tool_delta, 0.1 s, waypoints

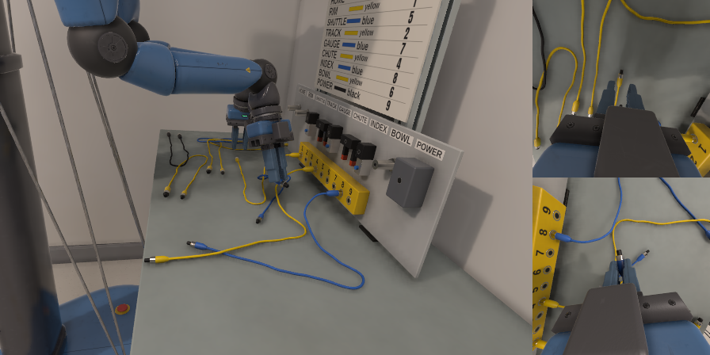R 58 270 671, 28 90 -33, -75 -1 -66, 13. L -50 302 985, -4 98 17, 97 0 23, 24. Base. Camera 362, 4 38 92, 99 -12 0

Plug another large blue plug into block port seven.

R508480499512500476487 L500500499500500501500 B501500500
